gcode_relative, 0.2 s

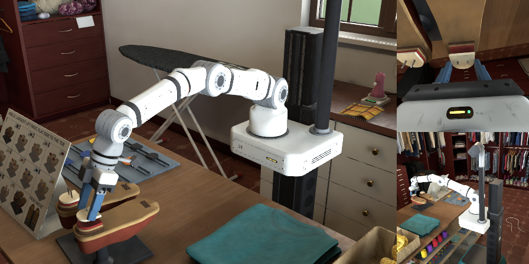R 890 101 188, 42 -6 -91, 12 99 -1, 52. Base. Camera 1305 980 806, -61 -68 -41, -74 68 -2

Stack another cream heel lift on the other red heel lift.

G91 G1 X-0.2 Y-0.3 Z-9.3 A0.0 B0.0 C0.0 S42.1
